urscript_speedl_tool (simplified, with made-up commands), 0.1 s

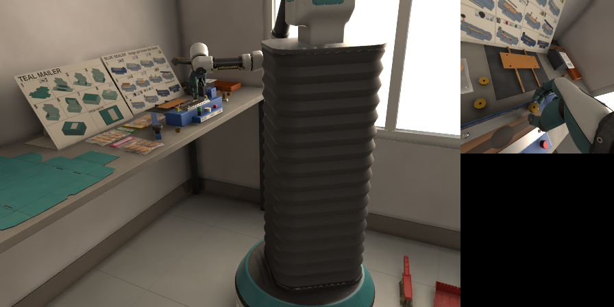R -177 412 1702, -1 100 0, -23 0 97, 30, tips 15 24 124, 24 70 125, 6 69 125, -10 40 66, -21 39 59. Base. Camera 1277, -2 38 92, 100 5 0

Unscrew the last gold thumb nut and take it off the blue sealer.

speedl(in_tool([0.002, 0.002, 0.007, 0.00, 0.00, 1.96]), a=5)
rq_move(195)
set_thumb([-0.001, 0.020, 0.000])
set_index([0.000, -0.025, 0.000])
set_middle([0.005, -0.020, 0.000])
set_ring([0.000, 0.000, 0.000])
set_little([0.000, 0.000, 0.000])
set_base([0.000, 0.000, 0.00])
